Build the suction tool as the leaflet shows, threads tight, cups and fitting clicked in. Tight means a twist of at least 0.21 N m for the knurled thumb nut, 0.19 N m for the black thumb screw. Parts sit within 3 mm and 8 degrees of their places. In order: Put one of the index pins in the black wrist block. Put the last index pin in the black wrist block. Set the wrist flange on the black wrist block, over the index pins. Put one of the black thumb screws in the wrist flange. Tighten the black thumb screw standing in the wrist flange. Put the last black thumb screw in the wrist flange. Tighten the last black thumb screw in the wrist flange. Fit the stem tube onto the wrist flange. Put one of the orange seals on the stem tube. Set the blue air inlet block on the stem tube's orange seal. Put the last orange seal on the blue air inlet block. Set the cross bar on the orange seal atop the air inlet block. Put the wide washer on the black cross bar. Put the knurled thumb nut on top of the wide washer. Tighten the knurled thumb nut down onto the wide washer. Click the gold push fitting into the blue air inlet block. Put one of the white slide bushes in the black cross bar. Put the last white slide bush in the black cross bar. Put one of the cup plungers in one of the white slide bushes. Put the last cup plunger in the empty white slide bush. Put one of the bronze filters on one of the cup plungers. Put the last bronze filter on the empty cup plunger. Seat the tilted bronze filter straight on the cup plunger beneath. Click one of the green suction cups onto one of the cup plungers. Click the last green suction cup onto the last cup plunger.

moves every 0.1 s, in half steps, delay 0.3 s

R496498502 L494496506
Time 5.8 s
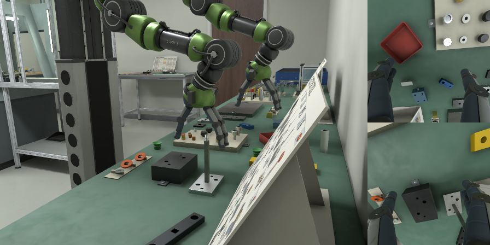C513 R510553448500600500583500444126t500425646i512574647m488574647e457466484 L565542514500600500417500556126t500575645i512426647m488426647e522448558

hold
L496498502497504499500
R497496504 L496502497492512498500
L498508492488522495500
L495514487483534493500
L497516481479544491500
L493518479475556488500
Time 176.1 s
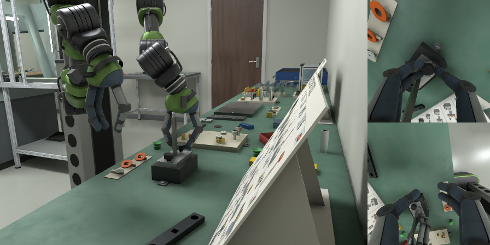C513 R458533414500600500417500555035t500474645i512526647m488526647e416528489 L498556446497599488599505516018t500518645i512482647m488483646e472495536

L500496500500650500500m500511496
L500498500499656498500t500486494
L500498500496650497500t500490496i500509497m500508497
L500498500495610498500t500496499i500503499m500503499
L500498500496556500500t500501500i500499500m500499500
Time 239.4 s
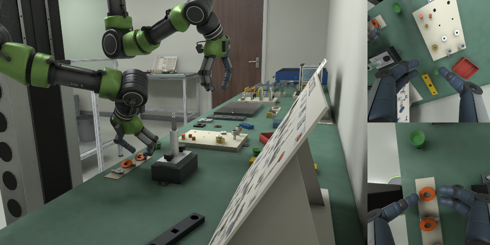C513 R467568464524590536589494456035t500474629i512525631m488525631e390486418 L526521482500600500580500560040t500529645i512472646m488472646e445486522

hold
hold
hold
Rt500504500i500495500m500495500
Rt500505500
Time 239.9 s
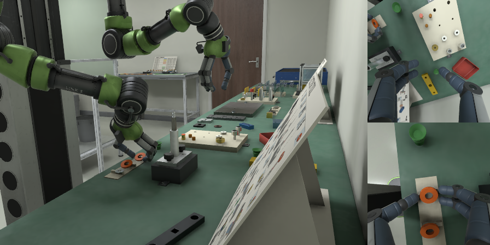C513 R466572464524590538589495456035t500474629i512525631m488526631e391486418 L526521482500600500580500560040t500529645i512472646m488472646e445486522

Rt500500501i500494499m500499499
R498494501t500499500i500494500
R498488501i500495500
R498480501i500495500
R496474501i500495500
R496472501i500495500
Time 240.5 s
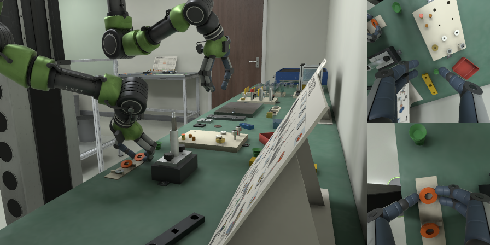C513 R466571464524590538590495456030t500474630i512518631m488525631e391486418 L526521482500600500580500560040t500529645i512472646m488472646e445486522

R494474502i500495500
R496480501i500495500
Ri500495500
Ri500495500
Rt500501499i500499499
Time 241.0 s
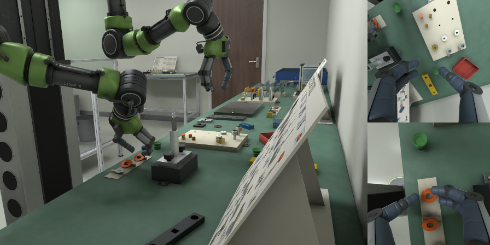C513 R466567464524590538589495456026t500474630i512511631m488525630e389485418 L526521482500600500580500560040t500529645i512472646m488472646e445486522

Rt500504499i500499499m500498500
Rt500504500i500497500m500497500
Rt500505500m500495500
Rt500505500
Rt500505500m500495500
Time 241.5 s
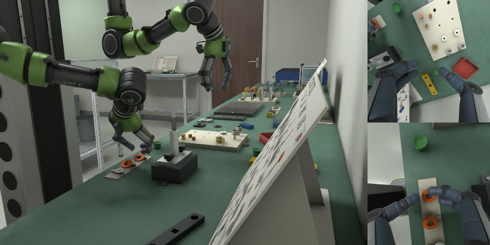C513 R466566464524590538589495456022t500477629i512507630m488524630e389485418 L526521482500600500580500560040t500529645i512472646m488472646e445486522

Rt500505500m500495500
R501488496498504501500t500505500m500495500
R506466486494514506500t500505500m500495500
R512442473485532513500t500505500m500495500
R520426464477550520500t500505500m500495500
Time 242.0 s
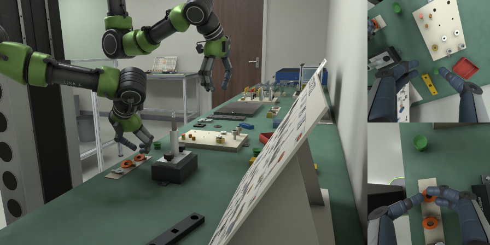C513 R466566464524590538589495456009t500484629i512504631m488517630e389485418 L526521482500600500580500560040t500529645i512472646m488472646e445486522

R525418461471566526500t500505500m500495500
R530418461469574529500t500505500m500495500
R530418463469580529500t500504500m500495500
R528418464472582530500m500495500
R526416462474584529500t500501500m500499500
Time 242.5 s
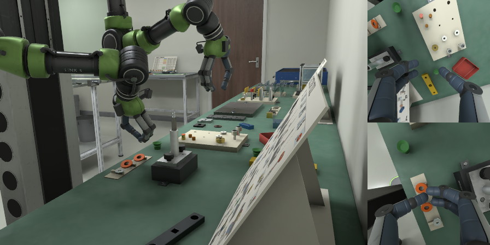C513 R469554458521596519574497433000t500491629i512504631m488510630e387485418 L526521482500600500580500560040t500529645i512472646m488472646e445486522

R525416461478584530500t500503498i500497498m500499499
R528418457480584529500m500499499
R537420453484586528500t500503498
R553430448487576525500
R573450445491558518500
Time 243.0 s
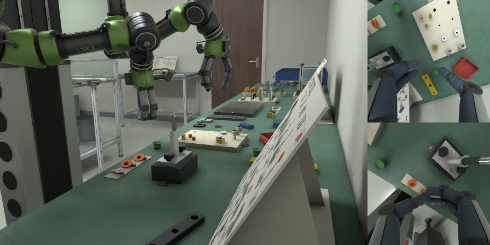C513 R475538450504600494529493405000t500495629i512504631m488506630e392486419 L526521482500600500580500560040t500529645i512472646m488472646e445486522

R579476450495534510500
R570502461497516505500
R548516474
R527514487
hold
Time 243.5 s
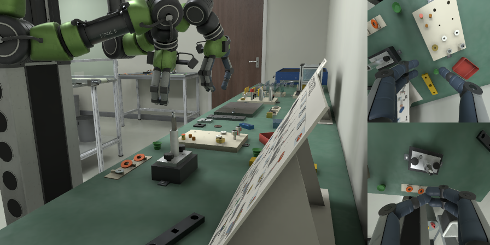C513 R486528440487598489489487401000t500495629i512504630m488506630e406486421 L526521482500600500580500560040t500529645i512472646m488472646e445486522

hold
hold
R498500501
hold
hold
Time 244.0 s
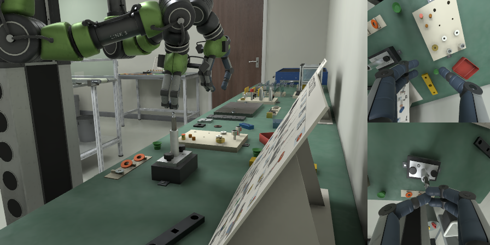C513 R491530437486598489488487402000t500495629i512504630m488506630e412486421 L526521482500600500580500560040t500529645i512472646m488472646e445486522

R495474504
R488454510499498496500
R478464522493480483500
R464496532488460468500
R459524536482442455500
R460536534478432450500i500498499
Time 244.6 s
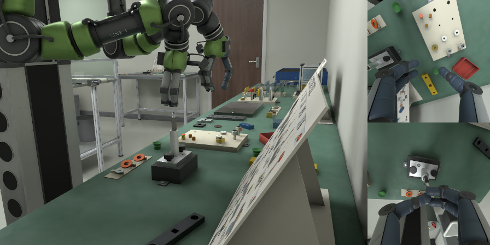C513 R491527438487598488488487402000t500495629i512504630m488506630e412486421 L526521482500600500580500560040t500529645i512472646m488472646e445486522

R465538528475426447500t500496500i500504500m500504500
R469538522474422450500t500486501i500514501m500513501
R471536520472420452500t500483501i500520500m500519501
R473534519473420454500t500483501i500518500
R474532517471420455500t500489500
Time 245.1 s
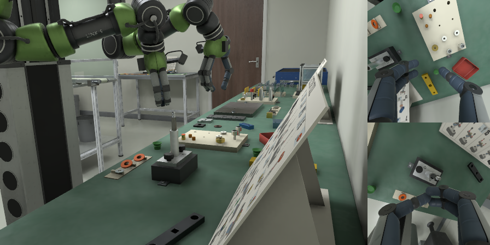C513 R486530443519596478518474405000t500495628i512504630m488506630e395486419 L526521482500600500580500560040t500529645i512472646m488472646e445486522

R473530515470418457500m500504500
R475528512468418460500
R476528512467416462500
R478528511466416465500
R478528511464416465500
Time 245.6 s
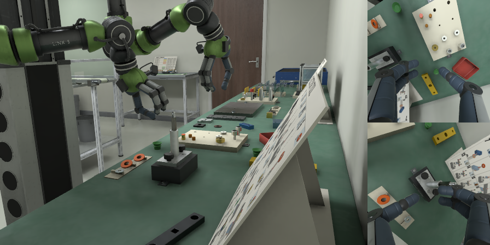C513 R482536447559579482551447432033t500474630i512525630m488525631e379483411 L526521482500600500580500560040t500529645i512472646m488472646e445486522

R478526511463416468500
R479526513461416470500
R481526512462416472500
R483526512460416473500
R485526511459416475500
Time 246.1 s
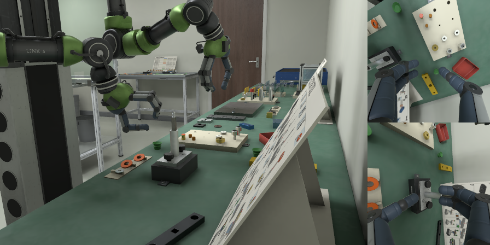C513 R479541450580560507560422481035t500473629i512525630m488525631e369479404 L526521482500600500580500560040t500529645i512472646m488472646e445486522

R487526511457416476500
R487526512457416476500
R485524513455416478500
R485524513454416479500
R485524513454418479500
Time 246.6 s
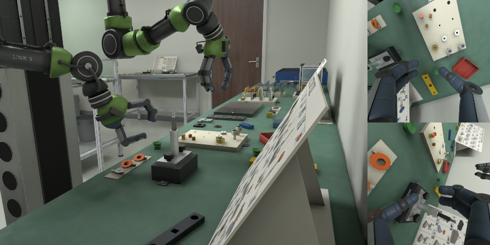C513 R476546452578551535543415529035t500473629i512525630m488525631e364477404 L526521482500600500580500560040t500529645i512472646m488472646e445486522

R485524513452418482500
R483524514452418482500
R485524513450418482500
R488524514450418482500
R488524516448420483500
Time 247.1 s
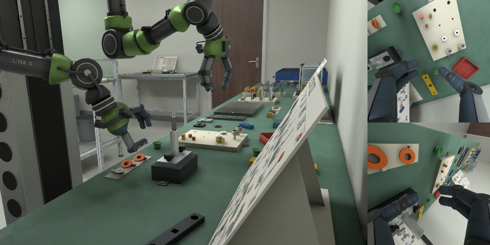C513 R473551456556557560497428570035t500473629i512525630m488525631e365478408 L526521482500600500580500560040t500529645i512472646m488472646e445486522

R486524517448420483500
R485526519446420483500
R485528519446420483500
R483532520446422483500
R481536521449424485500
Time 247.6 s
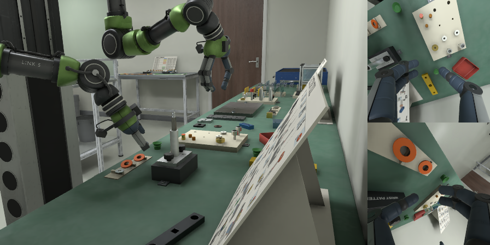C513 R470557459528573562449457574035t500473629i512525630m488525631e369479408 L526521482500600500580500560040t500529645i512472646m488472646e445486522

R483540520456438487500
R485544517467454489500
R489532512481472493500
hold
hold
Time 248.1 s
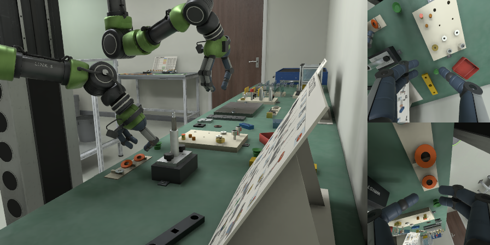C513 R466564462509590542413487547035t500473629i512525630m488525631e376481405 L526521482500600500580500560040t500529645i512472646m488472646e445486522

R499502503
hold
hold
hold
R498510501496502501500
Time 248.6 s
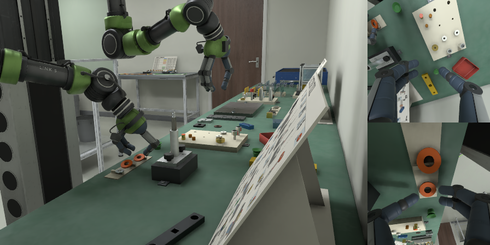C513 R465568464507593535407493537035t500473629i512525630m488525631e379482405 L526521482500600500580500560040t500529645i512472646m488472646e445486522

R500518500494502500500
R500524500494502500500
R500522500
R500516500498500501500
hold
R498504501
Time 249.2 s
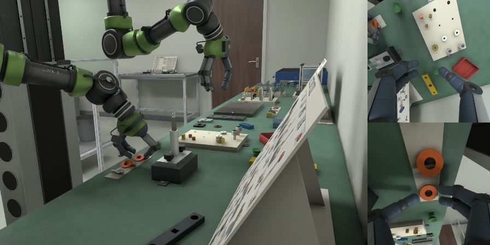C513 R465571463507594533408494538035t500473629i512525630m488525631e380483405 L526521482500600500580500560040t500529645i512472646m488472646e445486522

hold
Ri500500501
Rt500505500i500496501m500495500
hold
Rt500505500i500496501m500495500
Rt500505500i500496501m500500499
Rt500500499i500496501
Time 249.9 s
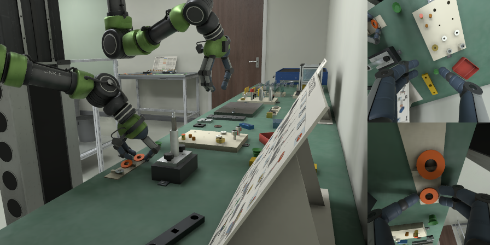C513 R465572464507594532408494538033t500474629i512525630m488525631e381483406 L526521482500600500580500560040t500529645i512472646m488472646e445486522

Ri500496501
Rt500502499i500500501m500497499
Rt500505499i500499500m500495499
hold
hold
